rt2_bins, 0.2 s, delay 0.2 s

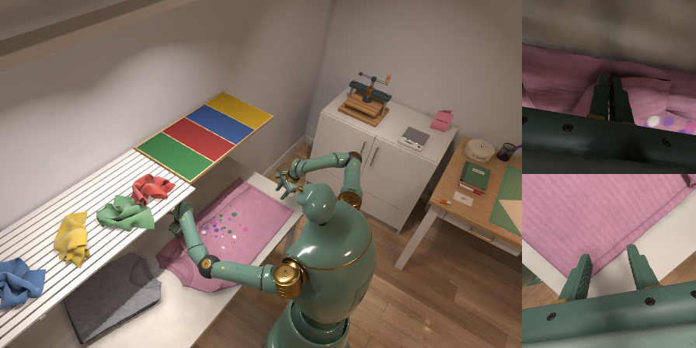R 468 -255 883, 28 20 -94, 88 -45 17, 46. L 707 236 831, 22 0 -98, 4 -100 1, 4. Base. Camera -153 901 2302, 39 -60 -70, -79 -61 8

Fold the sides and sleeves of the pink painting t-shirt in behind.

0 128 128 128 128 128 128 149 120 128 133 129 120 128 251 128 128 128
